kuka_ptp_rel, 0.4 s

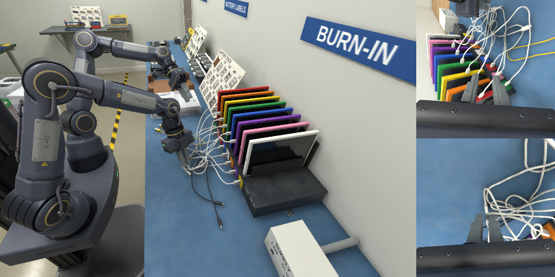R joints -58 45 -38 93 -15 59 95, 477 -68 58, 17 -31 -93, 88 48 0, 10. L joints 46 23 50 87 11 55 16, 539 189 199, 36 -70 -61, -28 55 -79, 24. Torso joints 400. Base. Camera 432 -585 607, 20 74 -64, 97 -24 1

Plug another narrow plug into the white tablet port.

R: PTP_REL {A1 -2.79, A2 -0.58, A3 -1.43, A4 3.69, A5 -2.46, A6 -2.04, A7 1.75}
R: GRIP(5.6)
L: PTP_REL {A1 0.06, A2 -0.08, A3 0.04, A4 0.07, A5 0.06, A6 -0.01, A7 -0.04}
